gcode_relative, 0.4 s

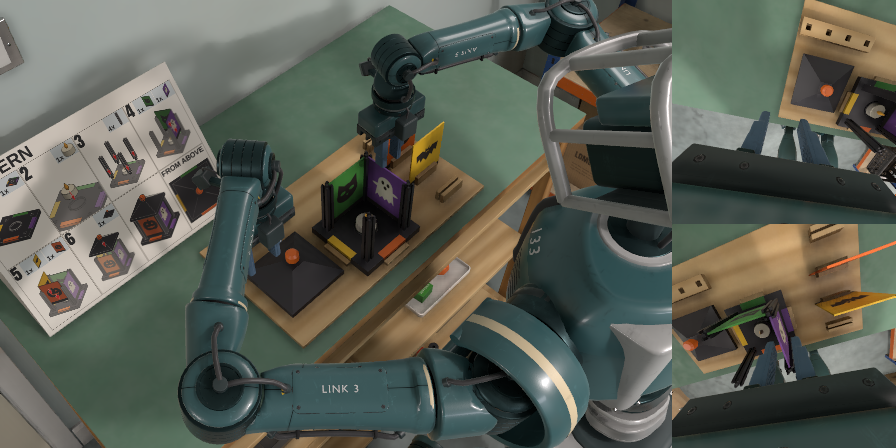R 464 -63 171, 1 0 -100, -10 -100 0, 22. L 450 245 190, 0 0 -100, -1 -100 0, 40. Base. Camera -59 594 1050, 43 -44 -79, -72 -70 -1

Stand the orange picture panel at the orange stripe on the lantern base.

T1 G91 G1 X13.4 Y-24.3 Z1.8 A0.1 B-0.1 C-15.8 S22.3
